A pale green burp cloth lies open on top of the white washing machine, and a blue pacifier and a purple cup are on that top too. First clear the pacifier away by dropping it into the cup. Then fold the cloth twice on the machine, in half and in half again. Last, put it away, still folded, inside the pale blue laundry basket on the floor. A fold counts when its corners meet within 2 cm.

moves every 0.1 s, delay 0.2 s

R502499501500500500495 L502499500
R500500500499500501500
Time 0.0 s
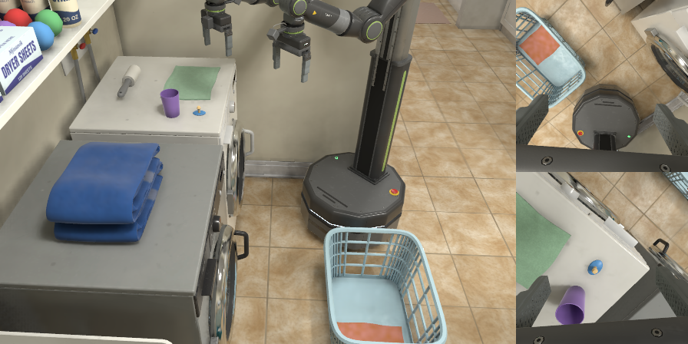C539 R467665619500600500567500426110e514630672 L527661567500600500432500574110e589633598

R498501499498501503482
R494502497495502507500
R490504495492503510467
R487506495491503512500
R486506494490503513479
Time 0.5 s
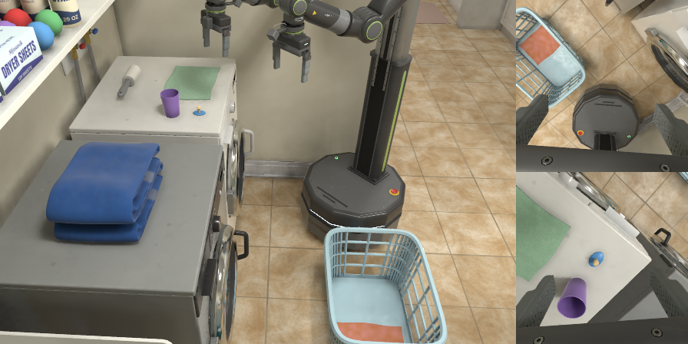C539 R464666618491599493565501424083e516633675 L528661567500600500432500574110e589633598

R486506494489504513500
R486506494489504513486
R486505494490504513500
R486505494491503513495
R489504496492503511500
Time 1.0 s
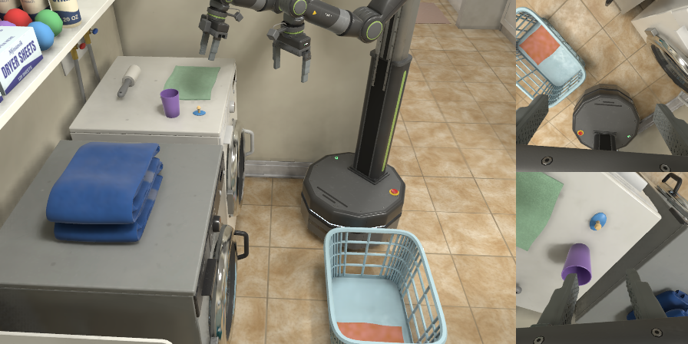C539 R455670614467591476560500420049e521640680 L528661567500600500432500574110e589633598

R494502497494502507500
R498500498497501504500
hold
hold
hold
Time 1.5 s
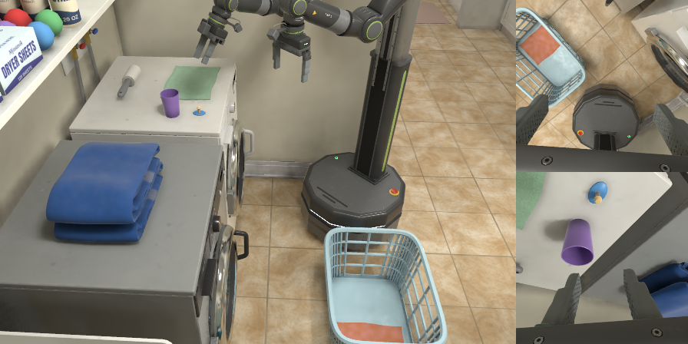C539 R451672612455584469557500418044e524643682 L528661567500600500432500574110e589633598

hold
hold
R503498501
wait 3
R501501500 L502501501
R501506500e498505498 L502506501e499505498
R502512501e498513498 L501513501e498512497
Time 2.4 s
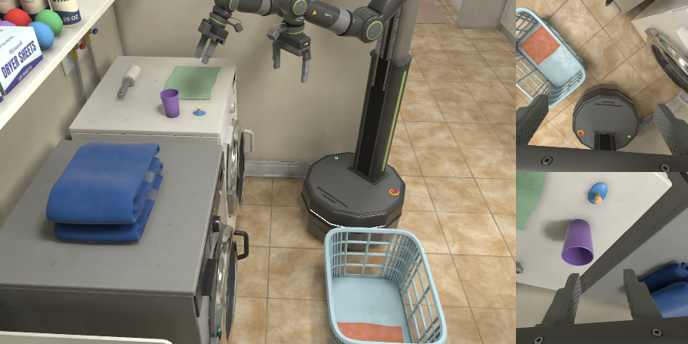C539 R451671613455584469557500418044e524644683 L528661567500600500432500574110e589633598

R502518501e498518498 L501519500e498517497
R501523500e499519498 L501523500e499519498
R501525500e499520498 L502525500e500520498
R502523500e499520498 L502524500e500520498
R502520500e499519498 L502521500e499519497
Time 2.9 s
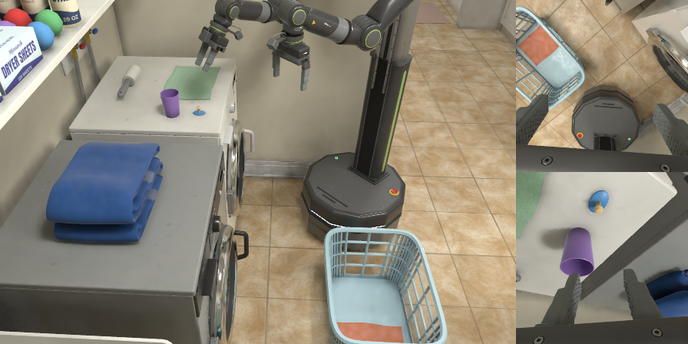C539 R451682613456584469557500418044e524654683 L527672567500600500432500574110e589644598

R502518500e498518498 L502519501e499518497
R501519500e498518498 L502520501e499518498
R501520500e498518498 L501520500e499518497
R501519500e498519498 L501519500e499518497
R501519500e498519498 L502520500e499519497
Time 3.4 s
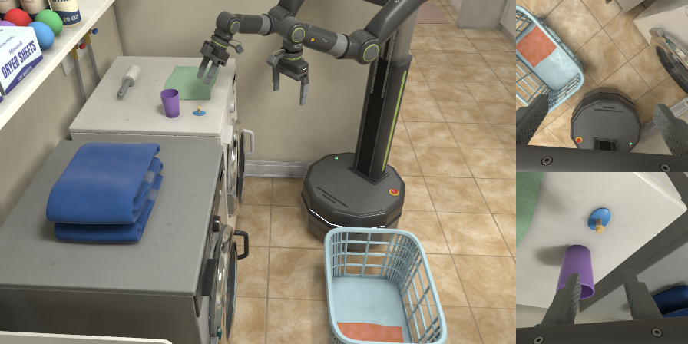C539 R451694613455584469557500418044e524666683 L528684567500600500432500574110e589655598

R501519501e498519498 L502520501e499519498
R502518501e498519498 L501518501e498518497
R502515501e498519498 L501515500e498517496
R501509500e497513498 L502509500e498512496
R501502500
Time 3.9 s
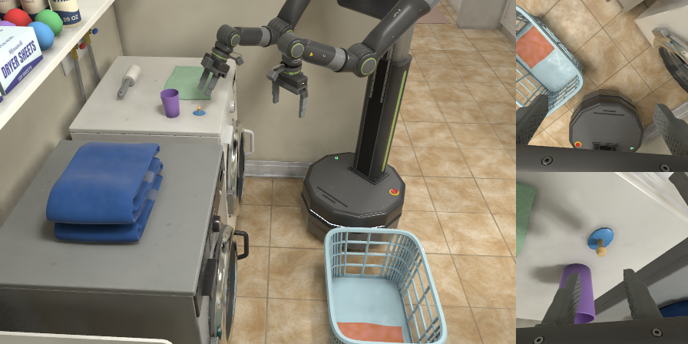C539 R451705613455584469557500418044e524677683 L528695567500600500432500574110e589667598

hold
hold
hold
hold
R498507498 L501500500
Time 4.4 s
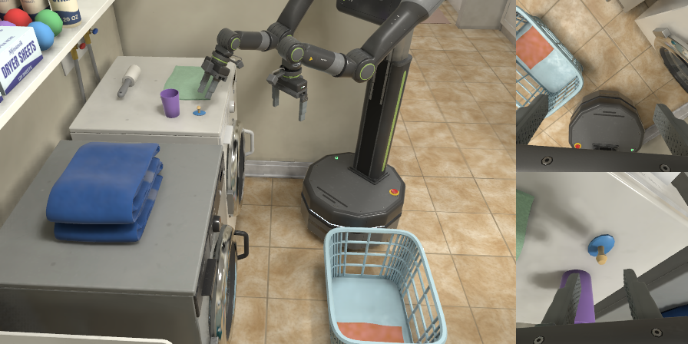C539 R451706613455584469557500418044e524679682 L528696567500600500432500574110e589668598

R495514496
R493520494
R491523493499500501500
R492519494
R495512496
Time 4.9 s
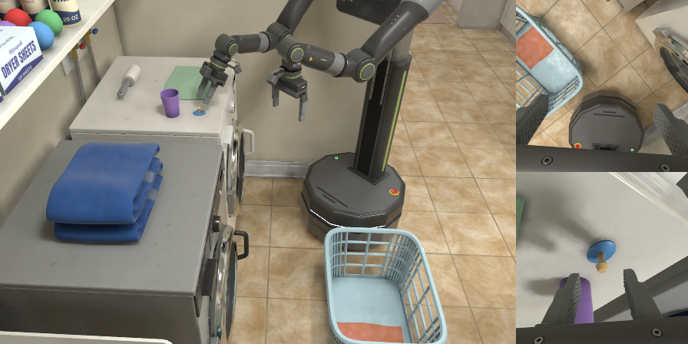C539 R448714610455584469557500418044e523677680 L528696567500600500432500574110e589668598

R498505498
hold
hold
hold
hold
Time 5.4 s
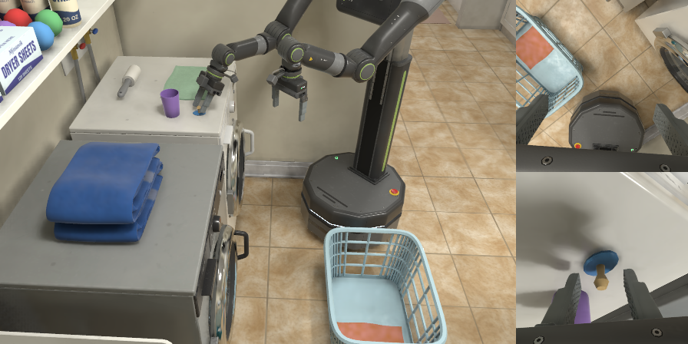C539 R446719609455584469557500418044e522676679 L528696567500600500432500574110e589668598

R501500501500500500460
R501499501500500500460
R502499500500500500460
R502499500
R502499500500500500461
hold
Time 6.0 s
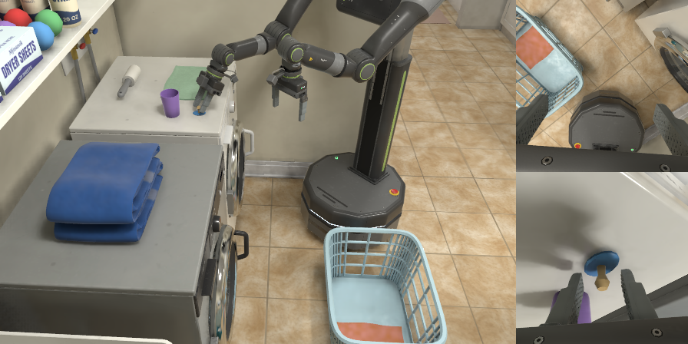C539 R446719609455584469557500418025e522676679 L528696567500600500432500574110e589668598

hold
hold
R501494500
R501486500
R501473500
R501460501
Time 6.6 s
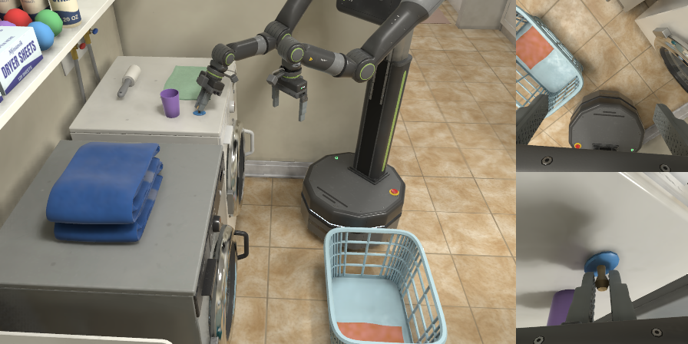C539 R446717609455584469557500418014e522676679 L528696567500600500432500574110e589668598

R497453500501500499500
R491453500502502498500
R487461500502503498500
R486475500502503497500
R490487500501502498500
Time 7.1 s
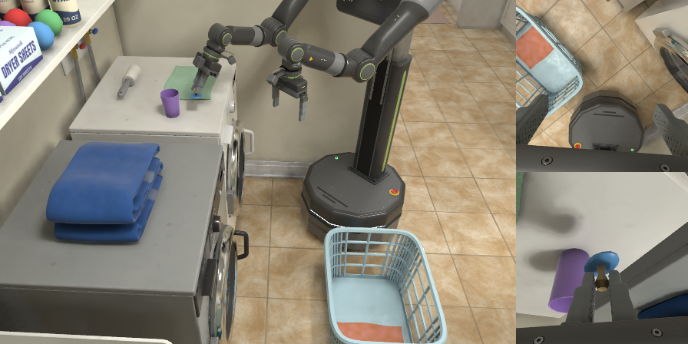C539 R443696609456585471555500417014e514668677 L528696567500600500432500574110e589668598

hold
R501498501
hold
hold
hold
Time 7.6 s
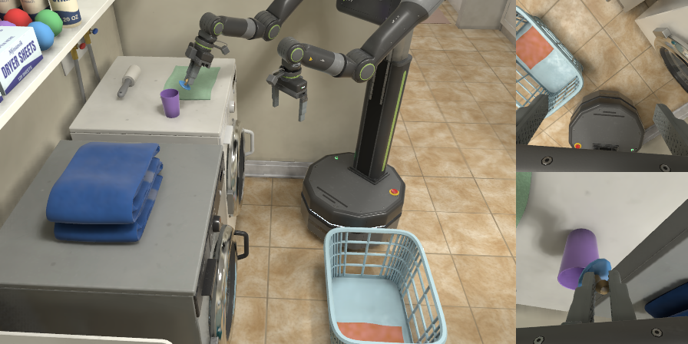C539 R439691609457586473553500415014e511664675 L528696567500600500432500574110e589668598

R493499500
R484499499
R473499498
R466501497500500500500
R467504497
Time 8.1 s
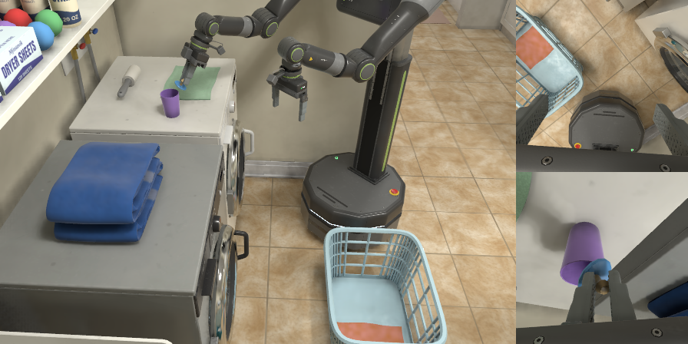C539 R432691608457586473554500416014e507658674 L528696567500600500432500574110e589668598

R474507498
R486509500
R498509502500501501523
R504506502
R504502502500500500500
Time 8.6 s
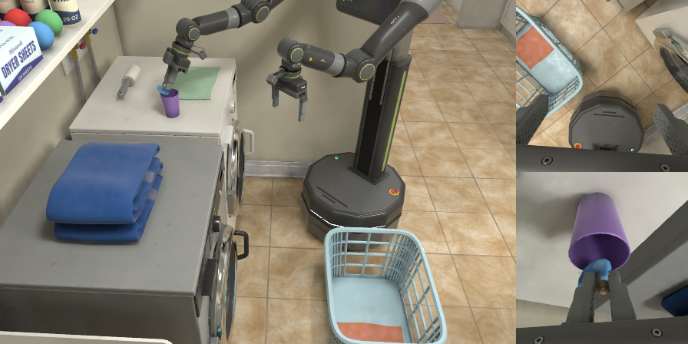C539 R419696606457586473553500415014e501643667 L528696567500600500432500574110e589668598

hold
hold
hold
hold
hold
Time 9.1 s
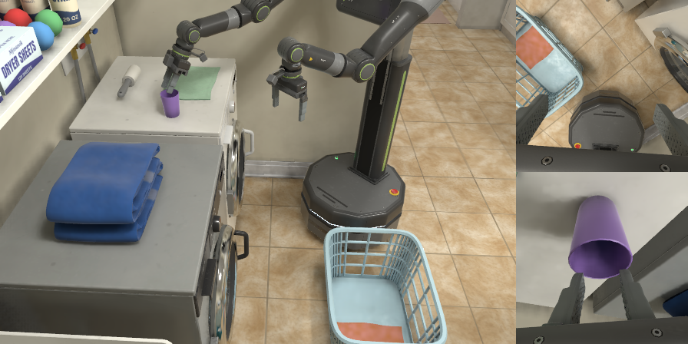C539 R419697607458586473553500415037e501643667 L528696567500600500432500574110e589668598

hold
hold
hold
R504497501
R505497502
R506497502
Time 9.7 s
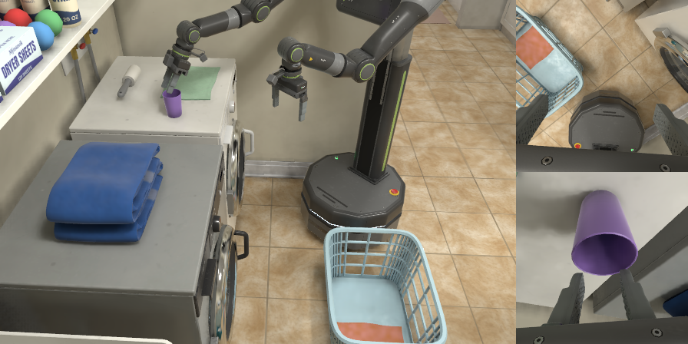C539 R419697607458587473553500415037e501643667 L528696567500600500432500574110e589668598

hold
R503497501
hold
hold
R505491503
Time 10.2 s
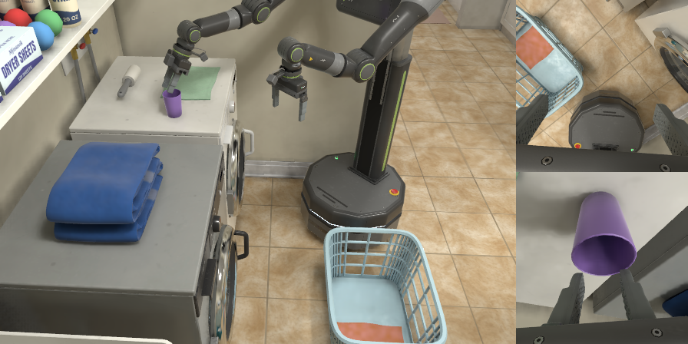C539 R420697607458587473553500415037e501644668 L528696567500600500432500574110e589668598

R508484505
R511481510500505499500
R513482515501511498500
R512490517501515497500
R511499517501517496500
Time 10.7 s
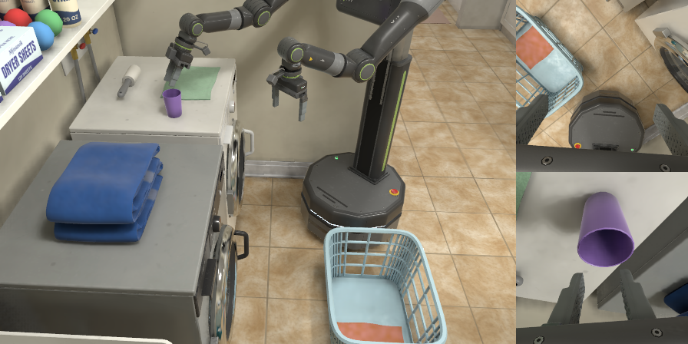C539 R423690611457587477546500411037e502651672 L528696567500600500432500574110e589668598

R510504517501517496500
R510505517501517496500
R510507519501518496500
R511509522501518496509
R514515528501516496500
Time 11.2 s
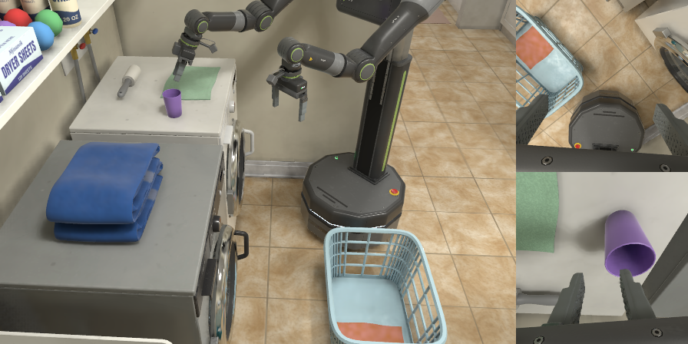C539 R427692620458591493515499401037e504655674 L528696567500600500432500574110e589668598

R516521534501514497521
R517526537501509498500
R516527535501504499505
R513522527
R508514517
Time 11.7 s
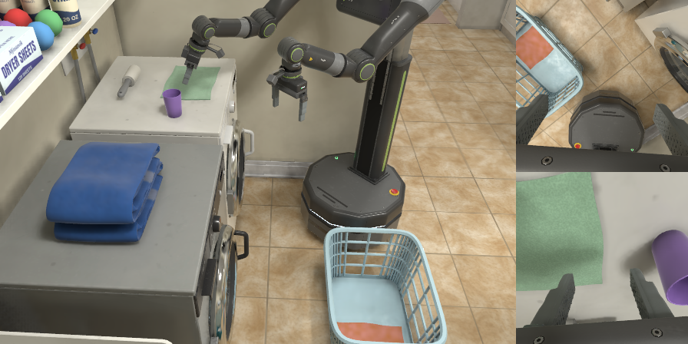C539 R435704638462593503493500400062e509668686 L528696567500600500432500574110e589668598

R505506508
hold
hold
hold
hold
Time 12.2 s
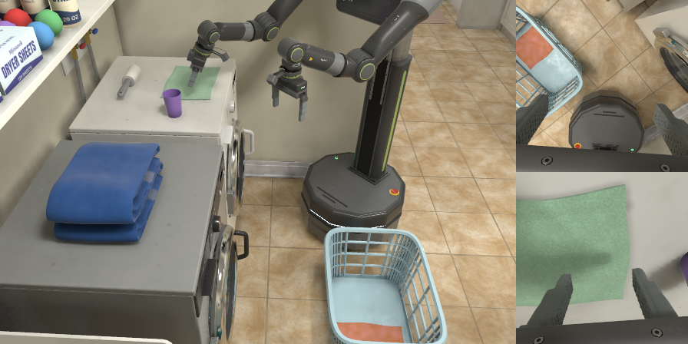C539 R437708643462593503493500400062e511671690 L528696567500600500432500574110e589668598

hold
R500499500
hold
R500499500
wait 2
R498503500
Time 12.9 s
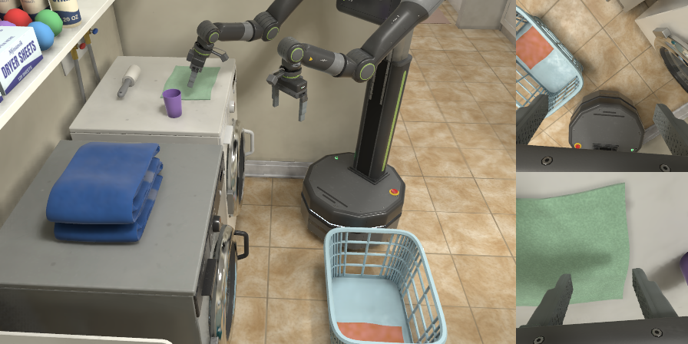C539 R436709643462593503493500400062e510671690 L528696567500600500432500574110e589668598

R494508500499500499500
R489516500499500498500
R487521500500500498500
R492520500
R498516500500501499500
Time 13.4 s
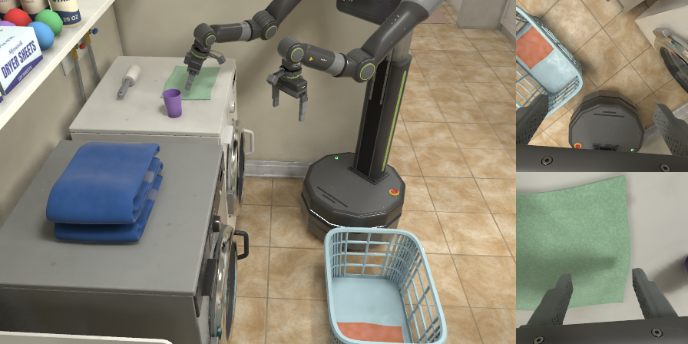C539 R432714643464593502493500400062e508667688 L528696567500600500432500574110e589668598

R501513500
R502509500
R502504500
hold
R502502501
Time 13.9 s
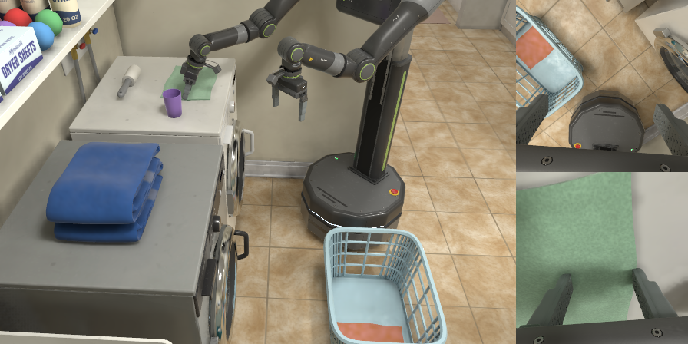C539 R430722642466594503492500400062e507666686 L528696567500600500432500574110e589668598

hold
R502502501500500500490
R502502501500500500490
R502503502500500500490
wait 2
R502503503500500500490
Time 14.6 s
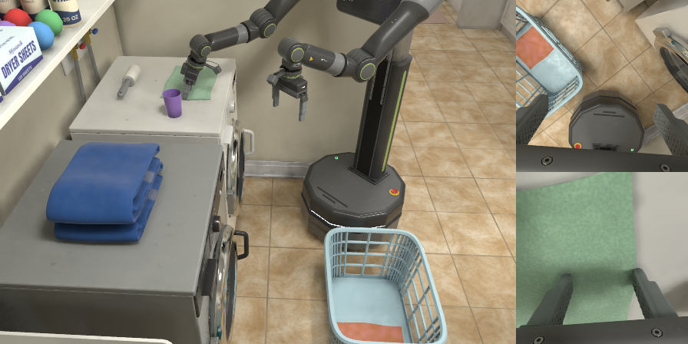C539 R430722643465594503493500400054e507666686 L528696567500600500432500574110e589668598

R503503503500500500490
R503503503500500499490
R503503503500500499490
R502503503500500500490
R502503503500500500490
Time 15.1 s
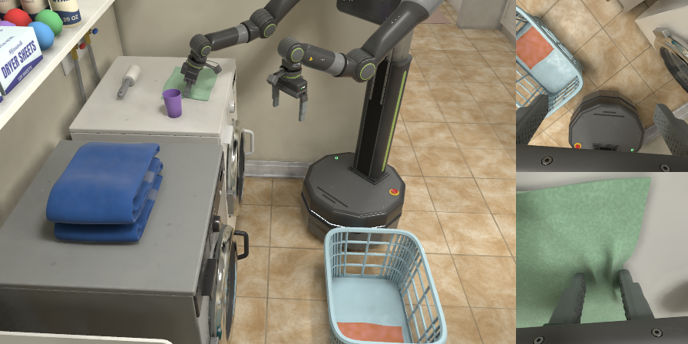C539 R430722643465594503493500400033e508667687 L528696567500600500432500574110e589668598

R503503503500500499490
R503503503500500499490
R503503503500500500492
R503502503500500500493
R503499504
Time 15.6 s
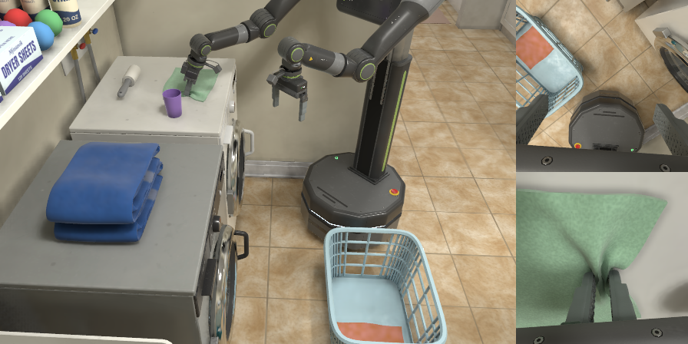C539 R430722644465594502493500400009e508667688 L528696567500600500432500574110e589668598

R503494505
R502485507
R502479508
R503481507
R503487505
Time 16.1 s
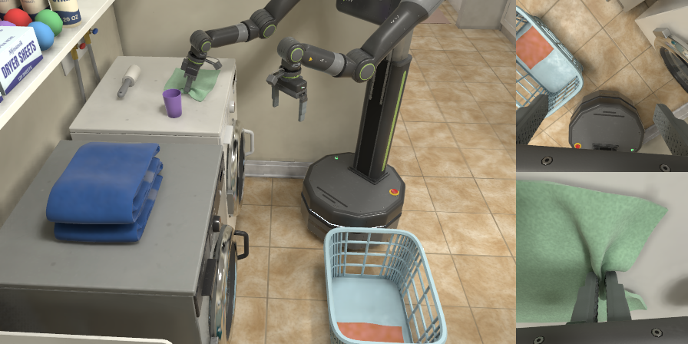C539 R430717647465594502493500400008e507668691 L527696567500600500432500574110e589668598

hold
R501497501
hold
hold
hold
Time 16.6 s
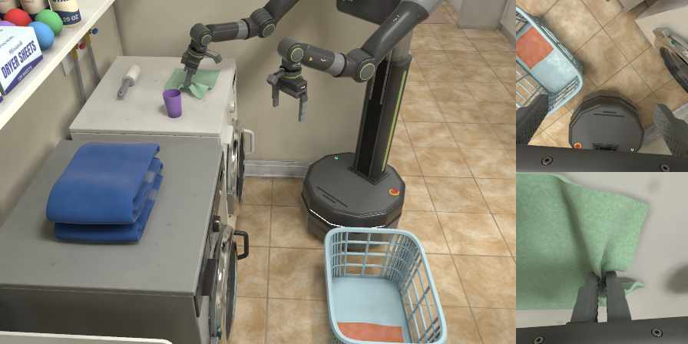C539 R430714648465594502493500400008e507668693 L528696567500600500432500574110e589668598

R502493504
R502487510
R502479519
R503474528500499498500
R504479536500498495500
R504489540500497494500
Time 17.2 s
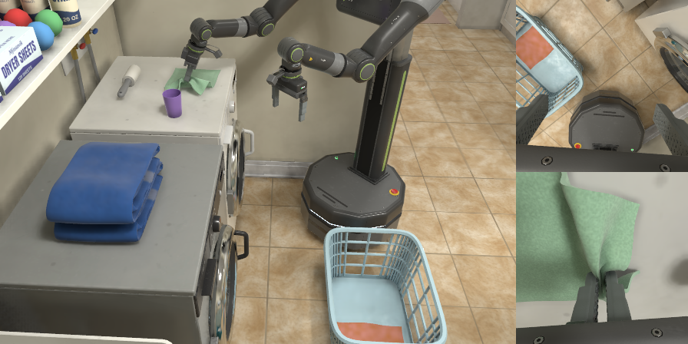C539 R431707654466594502493500400008e505668701 L528696567500600500432500574110e589668598

R504502539499497494500
R503512536499498495500
R503519530500499497500
R503522525
R503522519
